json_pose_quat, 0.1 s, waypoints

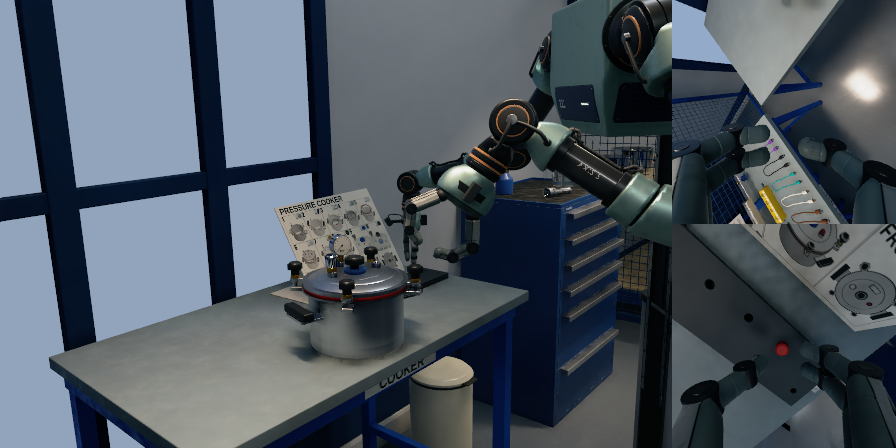R 411 -585 74, 0 0 -100, 9 -100 0, 31, tips 0 -24 145, 12 24 147, -12 24 147. L 438 280 320, 58 0 -81, -81 0 -58, 25, tips 0 22 130, 12 -20 131, -12 -20 130. Base. Camera 508 1200 556, 7 -98 -20, -100 -7 -4
{"right": {"position": [0.411, -0.585, 0.074], "rotation": [0.001, -0.999, -0.047, 0.000], "gripper": 0.031, "thumb": [0.000, -0.024, 0.145], "index": [0.012, 0.024, 0.147], "middle": [-0.012, 0.024, 0.147]}, "left": {"position": [0.438, 0.280, 0.320], "rotation": [0.215, -0.672, 0.674, -0.216], "gripper": 0.025, "thumb": [0.000, 0.022, 0.130], "index": [0.012, -0.020, 0.131], "middle": [-0.012, -0.020, 0.130]}, "base": [0.000, 0.000, 0.000]}

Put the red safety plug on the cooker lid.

{"right": {"position": [0.406, -0.585, 0.049], "rotation": [-0.002, -0.999, -0.049, 0.000], "gripper": 0.032, "thumb": [0.000, -0.025, 0.145], "middle": [-0.012, 0.025, 0.147]}, "left": {"position": [0.437, 0.281, 0.319], "rotation": [0.212, -0.674, 0.674, -0.217], "gripper": 0.024, "index": [0.012, -0.021, 0.130]}, "base": [0.000, 0.001, 0.000]}
